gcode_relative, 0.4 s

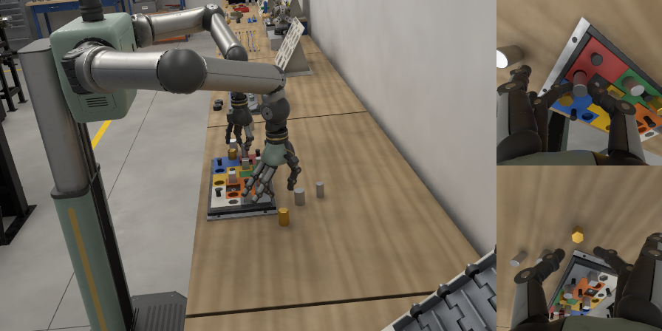R 540 -294 118, 0 0 -100, -89 -46 0, 44, tips 0 -32 145, 23 100 132, 0 30 146, -23 102 129. L 453 142 79, 0 0 -100, 49 -87 0, 17, tips 0 20 144, 23 -78 145, 0 -15 146, -23 -78 145. Base. Camera 444 -1515 772, 1 91 -42, 99 -5 -9

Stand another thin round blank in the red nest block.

T1 G91 G1 X0.0 Y0.0 Z0.0 A0.0 B0.0 C0.0 S44.7
T2 G91 G1 X0.3 Y0.6 Z-5.2 A0.0 B0.0 C0.0 S2.4
